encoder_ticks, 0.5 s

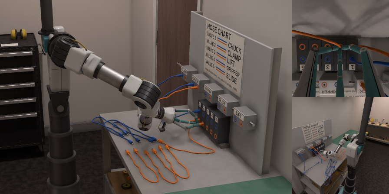R joints 67 36 -122 99 -22 -70 65, 676 -115 61, 94 0 -35, 18 87 47, 2, tips 0 -11 199, 9 4 198, 0 -2 196. Torso joints 456. Base. Camera -234 -2191 1025, 28 90 -34, 96 -29 1
2810,2461,658,3173,1796,1255,2790,2,0,-11,199,9,4,198,0,-2,196,456,0,0,2048

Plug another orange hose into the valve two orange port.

2809,2455,662,3152,1794,1262,2795,0,0,0,199,4,3,197,-11,8,201,456,0,0,2048
